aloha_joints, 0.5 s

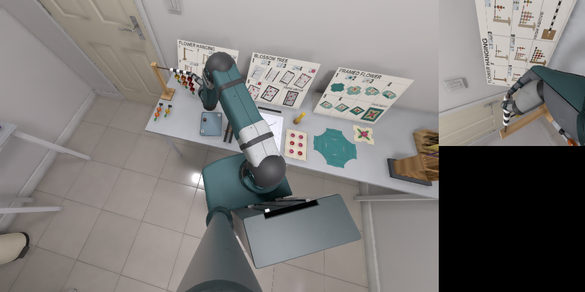R joints -12 67 97 -68 144, 738 155 247, 75 53 40, 61 -35 -71, 8, tips 16 30 124, 15 62 125, 7 44 67. Torso joints 750. Base. Camera -6 161 915, 35 -8 -93, -22 -97 0
[-0.214, 1.173, 1.694, -1.186, 2.514, 0.09, 0.016, 0.030, 0.124, 0.015, 0.062, 0.125, 0.007, 0.044, 0.067, 0.750, 0.000, 0.000, 0.000]

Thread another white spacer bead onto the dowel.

[-0.218, 1.175, 1.685, -1.178, 2.514, 0.08, 0.015, 0.028, 0.124, 0.015, 0.062, 0.125, 0.007, 0.044, 0.067, 0.750, 0.000, 0.000, 0.000]
